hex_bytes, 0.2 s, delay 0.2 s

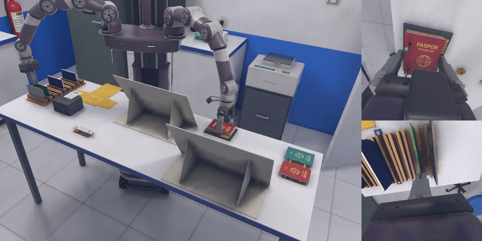R -839 810 1565, 7 100 -4, -47 0 -88, 2. L 251 873 1260, 1 100 0, -49 0 -87, 94. Base. Camera 915, 2 56 83, 100 -3 0

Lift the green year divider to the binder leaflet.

80E8047C4800800800FFF8078047E1800800800000800800800
